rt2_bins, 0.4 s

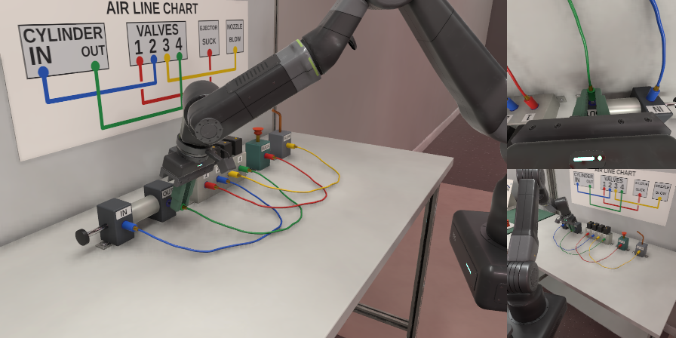R 743 60 47, 31 -12 -94, 36 93 0, 14. Camera 424 852 419, 19 -92 -33, -98 -20 0

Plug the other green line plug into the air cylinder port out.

0 138 124 128 128 128 128 255
